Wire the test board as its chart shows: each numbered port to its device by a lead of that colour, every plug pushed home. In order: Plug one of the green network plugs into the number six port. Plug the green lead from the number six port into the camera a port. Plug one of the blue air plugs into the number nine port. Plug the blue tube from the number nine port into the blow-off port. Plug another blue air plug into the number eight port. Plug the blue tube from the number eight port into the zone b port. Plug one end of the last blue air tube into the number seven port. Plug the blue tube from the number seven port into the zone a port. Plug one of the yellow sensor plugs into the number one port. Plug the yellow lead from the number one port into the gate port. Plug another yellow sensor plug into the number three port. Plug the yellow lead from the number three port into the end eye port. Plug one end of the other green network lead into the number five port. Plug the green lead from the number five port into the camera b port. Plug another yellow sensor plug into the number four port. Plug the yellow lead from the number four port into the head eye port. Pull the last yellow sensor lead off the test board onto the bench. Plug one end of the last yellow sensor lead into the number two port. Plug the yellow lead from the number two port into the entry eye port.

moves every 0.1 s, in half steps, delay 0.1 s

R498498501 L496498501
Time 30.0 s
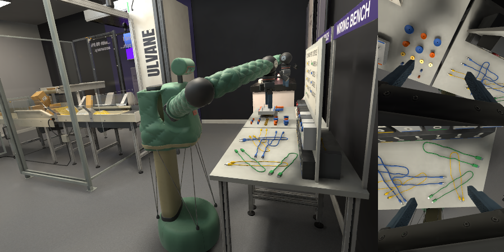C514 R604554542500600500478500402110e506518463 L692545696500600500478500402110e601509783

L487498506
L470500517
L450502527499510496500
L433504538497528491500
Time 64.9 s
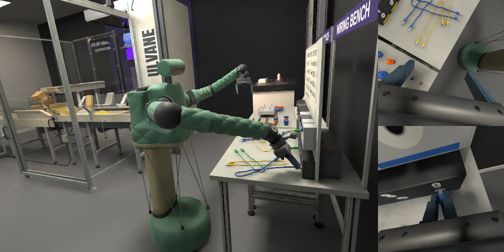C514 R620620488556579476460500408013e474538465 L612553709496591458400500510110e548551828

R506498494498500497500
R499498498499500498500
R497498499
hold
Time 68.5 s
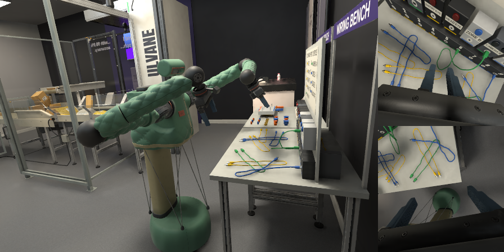C514 R523554502530592524463534414110e391550469 L613561571552585500500501400024e612497698

R498496504 L495536390498456497500e474526335
L495550395500458496500e470542340
L495564404500458496500e468556348
L495582420501458497500e469570361
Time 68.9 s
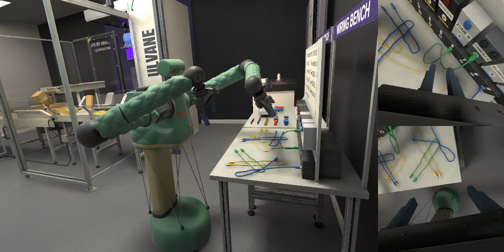C514 R522554502530592524463534414110e391550469 L613571547552584517531500405024e606500665

L497596435501456497500e470580375
L497612451501456497500e473592389
L496616465501458497500e476598406
L496616477501462497500e478598421
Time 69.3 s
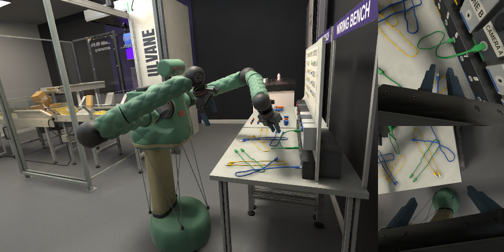C514 R523554502530592524463534414110e391550469 L612592534545583534559501419024e601514641

L497608486501470497500e479590436
L495594491499480498500e483578450
L497570495
L498538497
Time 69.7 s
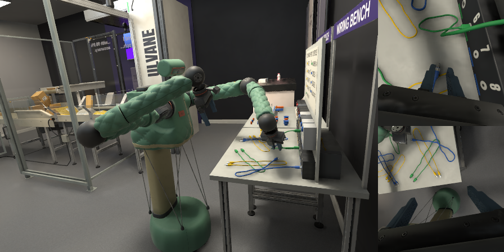C514 R523554502530592524463534414110e391550469 L611614530539582543574500432024e598530629

L500516500500500500500
hold
hold
hold
hold
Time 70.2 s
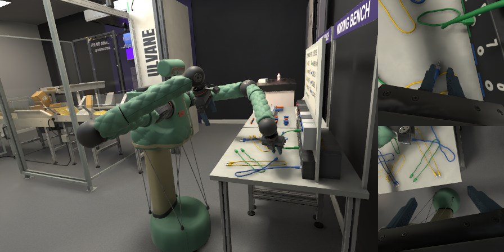C514 R522554502530592524463534414110e391550469 L611618529539582543574500432024e597534628

hold
R500496507 L500496507
R501496509
hold
L499498503
L499498503
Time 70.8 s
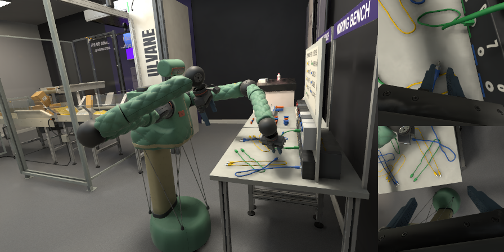C514 R523554503530592524463534414110e392550469 L611617530539582543574500432024e598534628

L499498503499500498496
R499496503 L496516509499508498500
L493538516500518500500
L495542515500516500500
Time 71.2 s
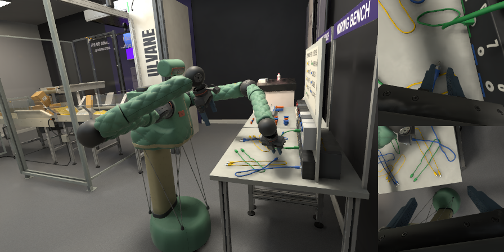C514 R523554503530592524463534414110e392550469 L611619530540582542572500431020e598534629

L496524509500508500500
L493512508e493512488
L488508511
L487506514
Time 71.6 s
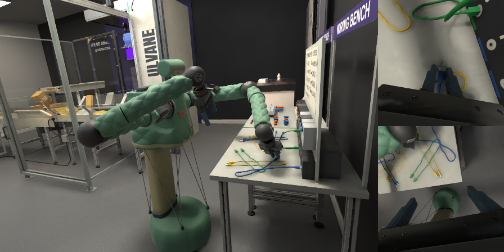C514 R523554503530592524463534414110e392550469 L610626533543582539567500426020e600536630

L489506513
L493504511
L495502507
L497500506
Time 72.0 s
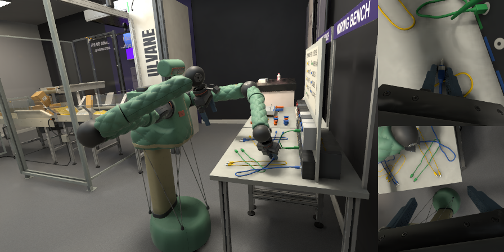C514 R523554503530592524463534414110e392550469 L608628534543582539567500426020e600537631

hold
L499496503498500501480
hold
L499496503500500500500
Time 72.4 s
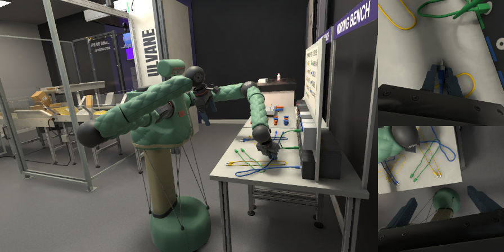C514 R523554503530592524463534414110e392550469 L608628535543582538567500426020e601537632

hold
L499498503
hold
hold
L510482497500502500500
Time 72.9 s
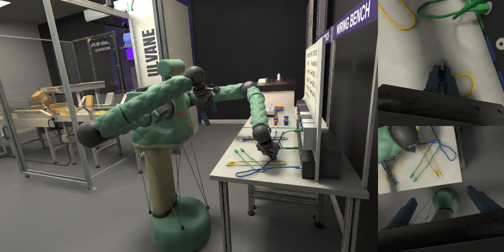C514 R523554503530592524463534414110e392550469 L608628535543582539567500426012e600537632

L522462490500506500500
L534438478499520498500
L540420473499536498500e491458496
L539402468501548497500e490442503
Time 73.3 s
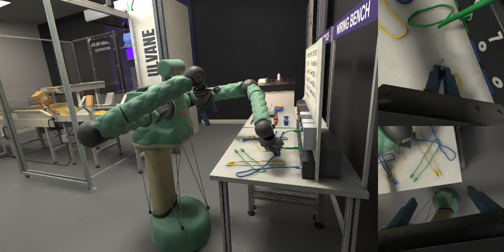C514 R523554503530592524463534414110e392550469 L613620531547582534559500420012e600534632

L537388465501554497500e493440511
L534382462500556500500e496444516
L531382461500556500500e497448518
L523386459499554498500e495454515
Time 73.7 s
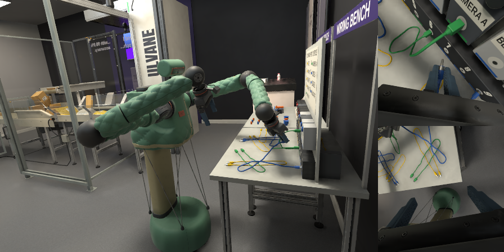C514 R523554503530592524463534414110e392550469 L621597523557581515525500403012e600519637

L512390452499556498500e493462511
L488420447499556498500
L469454446499556498500
L467514471499550498500
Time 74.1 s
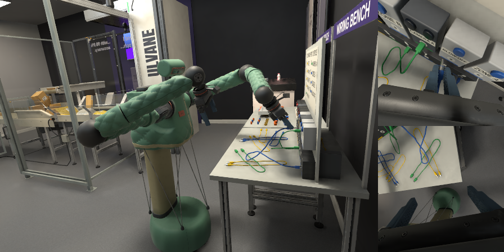C514 R523554503530592524463534414110e392550469 L621579513559580491485500401012e599509642

L479550500499542498500e524534521
R500496504 L503556514499528498500e524536521
L522532510498512501500e514532504
L516514504
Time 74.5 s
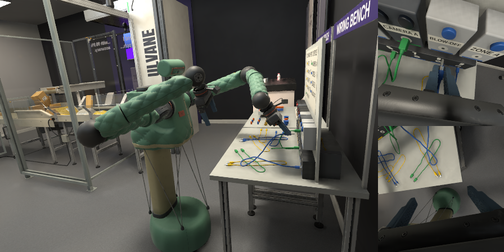C514 R523554503530592524463534414110e392550469 L620587511556579476460500408012e603512647

L505504504500500500500
hold
hold
L511496498
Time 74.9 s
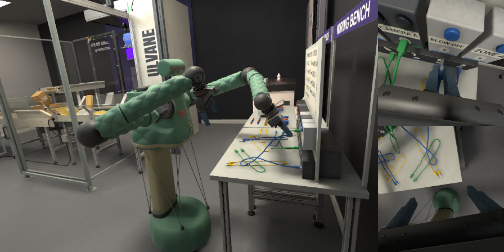C514 R523554502530592524463535414110e391550469 L621588511555580476460500408012e604514648

L522498494
L524498493
L518496495
L511496496
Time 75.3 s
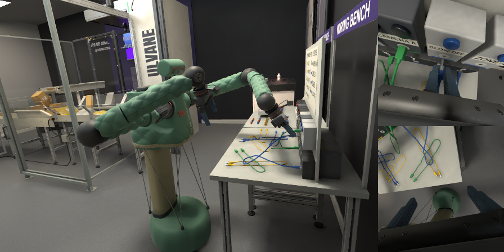C514 R523554503530592524463534414110e392550469 L625589510555580476460500408012e604515647

L508496498
L509496499
L511494498
L512496497
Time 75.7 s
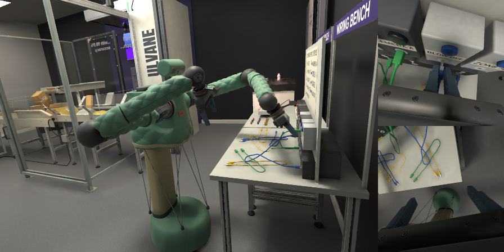C514 R523554503530592524463534414110e391550469 L627589508555580476460500408012e604516646

L514496497e493512479
L514496497
L514496497498500497500
L520496495
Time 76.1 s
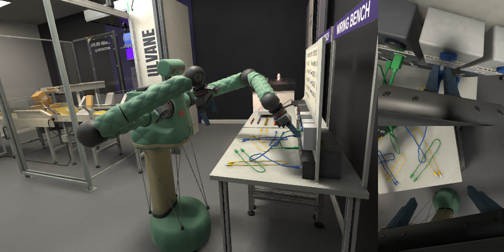C514 R523554503530592524463534414110e392549469 L629588508555580476460500408012e604517645

L522496494
L517496497498500497500
L514496497
L507496500498500497500
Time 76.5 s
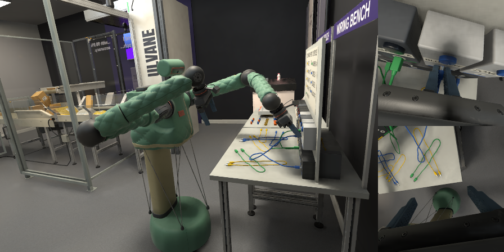C514 R522554503530592524463534414110e392549469 L630588507555580476460500408012e604518645

L500496504499500498500
L499496505
hold
hold
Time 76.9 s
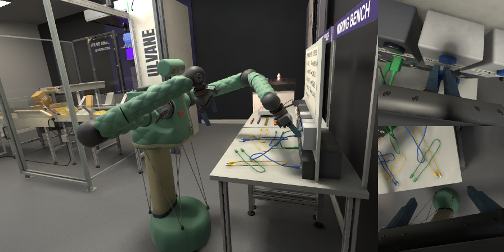C514 R523554502530592524463534414110e392549469 L630588507555580476460500408012e604517645

L499496503500500500511
hold
hold
hold
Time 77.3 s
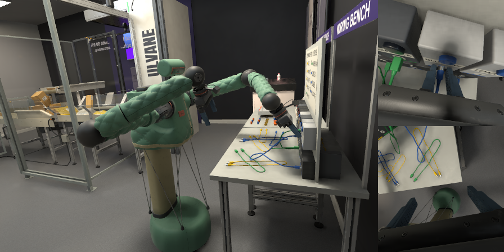C514 R523554503530592524463534414110e392549469 L630588507555580476460500408023e604517645

L497494506
L488480511
L477466520500502500500e497486502
L467456531499518498500e507478528
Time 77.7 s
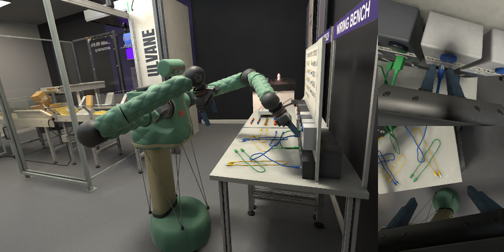C514 R523554503530592524463534414110e392550469 L629586508555580476460500408023e604516646

L460456543498534497500e520478560
L461466557496548498500e533492582
L462476566497556499500e537500596
L464486569499558498500
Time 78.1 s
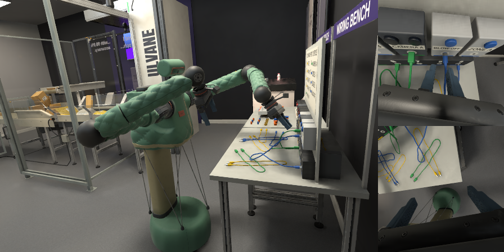C514 R523554503530592524463535414110e392550469 L621579517549578461438500422023e608510660

L465492571497558499500
L466500573497560499500e535532605
L467506574496558498500e529534603
L467510574495558499500e525538599
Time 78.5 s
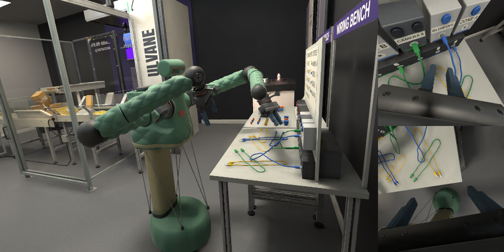C514 R523554503530592524463534414110e391550469 L613579534527577442409501459023e617513689

L469512578496558500500
L471514579496558500500
L470518577496560500500
L471520579497560502500
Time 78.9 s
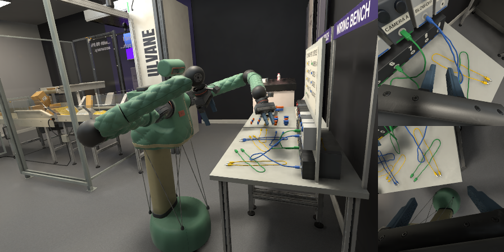C514 R523554503530592524463535414110e391550469 L607581548505575434400501494023e620519706

L472522580497560502500
L473524582497560502500
L472524580497560502500e505598557
L474526579497558502500e501586546
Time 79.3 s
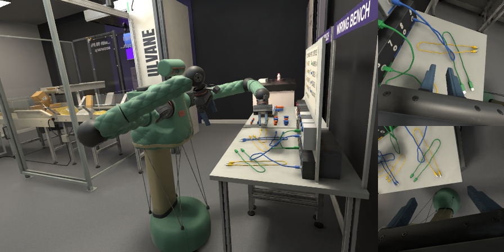C514 R523554503530592524463534414110e391550469 L602586564477573436406500535023e622536723

L473528582498560504500e499580538
L475530586498560504500e498576533
L477530585498560504500e496570525
L479530584498560504500e496560514
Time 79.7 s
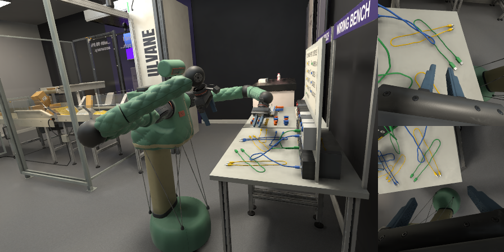C514 R523554503530592524463535414110e391551469 L597592580452572450428501570023e621551734

L478534586499560505500e497552506
L482536584499558505500e498542504
L484534585499560505500e498536501
L484536585500562504500e500530496
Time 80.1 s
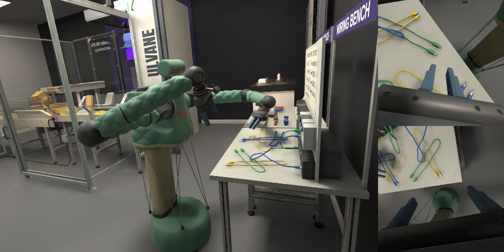C514 R523554503530592524463534414110e391550469 L593599597433569473463500593023e620561738

L485538582500558504500e500528488
L486538577500556504500e501524486
L490536570500548504500
L492536555501530502500
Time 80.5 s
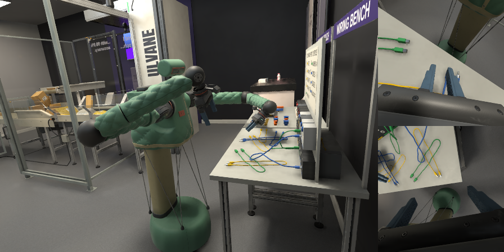C514 R523554503530592524463534414110e391550469 L590608615426567504506501600023e620567739

L493532541
L495520524
hold
hold
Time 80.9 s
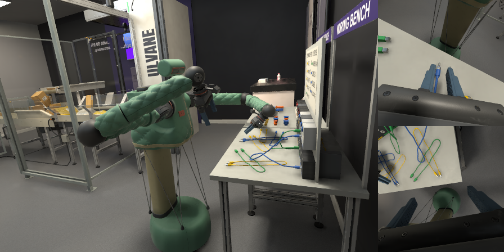C514 R523554503530592524463534414110e391550469 L589613620426567508511500599023e619569742

L499498503
L498502504
L490518503500498500500
L481536504500496500500e498520497
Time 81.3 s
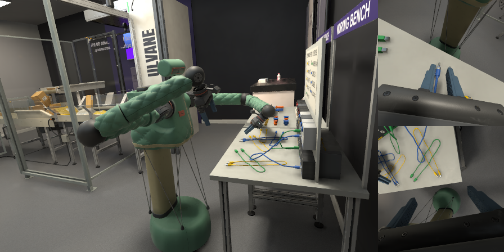C514 R523554503530592524463534414110e391550469 L589614620426567508511500599023e619569742

L477546504500494500500e497522499
L479546503499494498500e497520499
L486540503500496500500
L494530501500498500500
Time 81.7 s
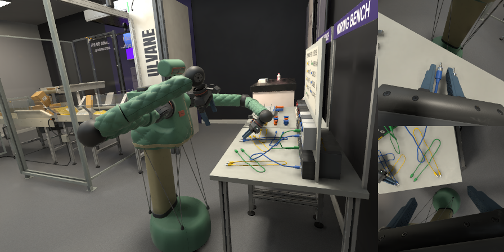C514 R523554503530592524463534414110e391550469 L584624620426567505507500600023e618574743

L498520501
L499512503
L499504503
hold
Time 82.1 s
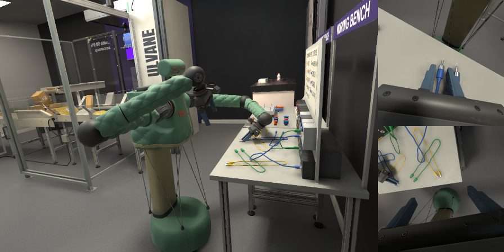C514 R523554503530592524463534414110e391550469 L584628620426567505507500600023e617576743

L499498503500500500476
L499498503
hold
hold
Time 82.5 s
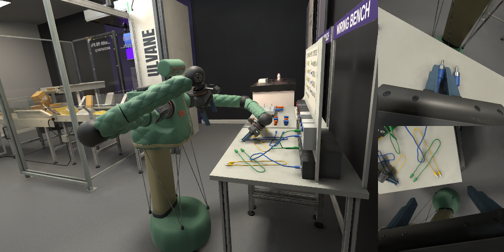C514 R523554503530592524463534414110e391550469 L584628620426567505507500600012e617576743

hold
hold
L498474504
L497448502
L497416502e507464496
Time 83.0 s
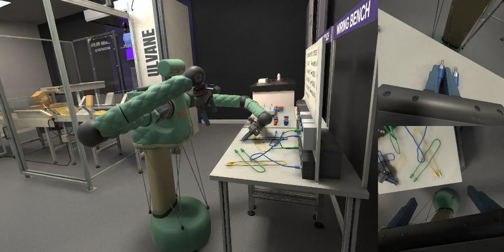C514 R523554503530592524463534414110e391550469 L584624620426567505507500600012e617575743

L496398498500496500500e508454493
L500384488500476500500e502450515
L505384481499456503500e495454531
L513388474499444503500e491458540
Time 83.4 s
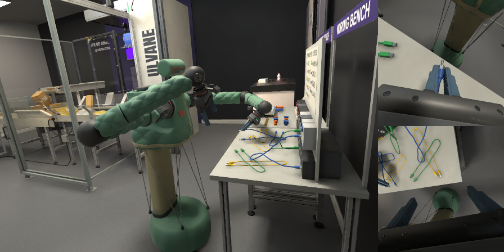C514 R523554503530592524463535414110e391550469 L584604618426567497496499600012e618566745

L519388464498440504500e490460535
L526394453498440504500e494458522
L533402444498440501500e498456508
L541412435498440501500e501456497
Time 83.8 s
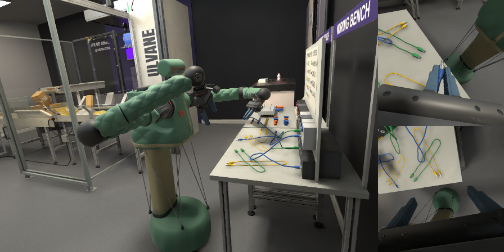C514 R523554503530592524463534414110e391550469 L589582610432566467455499589012e616556753

L546420427497442502500e504452486
L551432416497440502500
L548446408498440501500
L546460400497440499500
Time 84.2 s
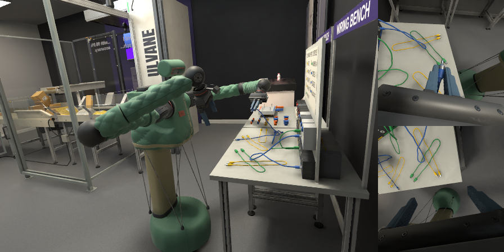C514 R523554503530592524463534414110e391550469 L599567593451564441423499563012e616546752

L544474392497440499500e513432435
L539490390497440499500e511418422
L529500394499442498500
L519512404499446498500
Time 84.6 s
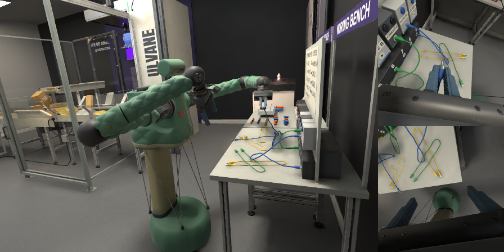C514 R523554503530592524463534414110e391550469 L608563568483564425402499521012e618527736

L513516414498452497500
L509522423498454497500
L502528427499456498500e508488401
L497532430499456498500e522554398
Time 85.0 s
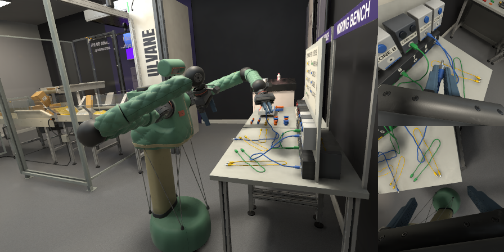C514 R523554503530592524463534414110e391550469 L610566552506563422400500492012e617514723

L496542429499452498500e524580385
L494550421499444498500e515566365
L491562420498440497500e503558348
L492572426498440497500e494556349
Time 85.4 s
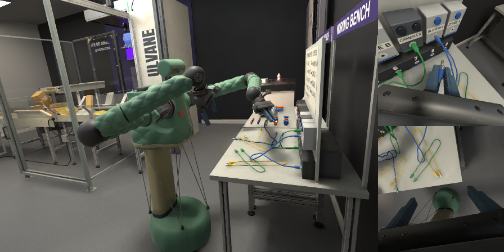C514 R523554503529592524463534414110e391550469 L609576537532563429409499458012e621524701

L501586437498438497500e487562353
L514590453498440497500e481564366
L526598464498438497500e476570373
L536600475500438496500e470574379
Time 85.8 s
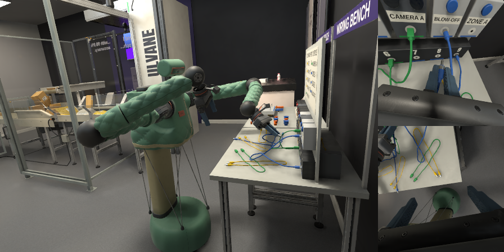C514 R523554503530592524463534414110e391550469 L611594524560561448435499424012e619535674

L538594483501452497500e472572403
L538590485501470497500e477568432
Re505498497 L531570487501486497500e484554456
L517554486e486546464
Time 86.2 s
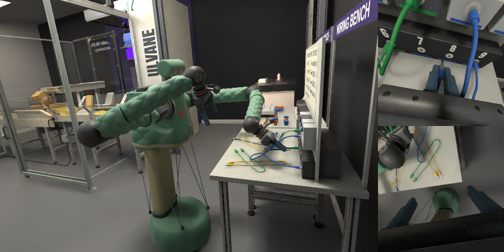C514 R523555503530592524463534414110e392550469 L619613519573560468460500409012e614547656

L505528481e487526466
L500526479
L501510478
L500506479
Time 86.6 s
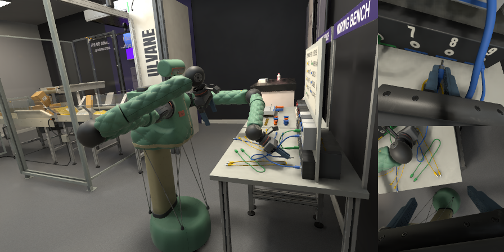C514 R523554503530592524463534414110e391550469 L621620515573560468460500408012e612553651

L501502486
L499498491
L498496497
hold
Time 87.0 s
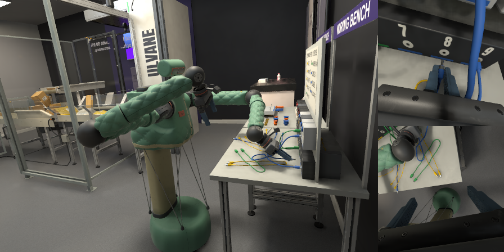C514 R523554503530592524463534414110e392550469 L621620511573560468460500408012e611554648

hold
hold
hold
hold
